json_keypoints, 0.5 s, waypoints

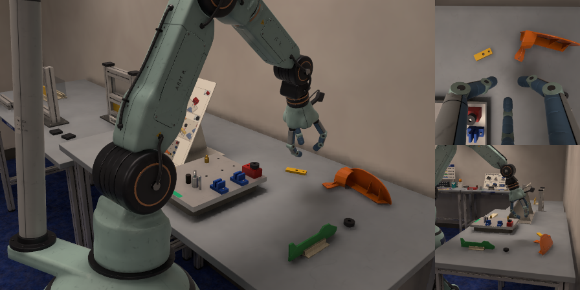R 508 -190 143, 32 -12 -94, -76 -62 -19, 42, tips 0 -29 146, 25 14 146, -25 15 146. Base. Camera -623 -450 612, 84 39 -38, 43 -90 1
{"arm": {"points": [469.1, -176.5, 255.6, 531.5, -171.4, 148.7, 484.2, -209.5, 137.2], "thumb": [0.0, -28.9, 146.2], "index": [25.2, 14.2, 146.4], "middle": [-24.6, 15.1, 146.4]}, "base": [0.0, 0.0, 0.000]}

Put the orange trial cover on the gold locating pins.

{"arm": {"points": [518.2, -289.5, 222.7, 587.7, -307.6, 121.8, 533.6, -334.0, 108.1], "thumb": [0.0, -28.8, 146.2], "index": [25.3, 14.3, 146.3], "middle": [-25.0, 15.9, 145.6]}}
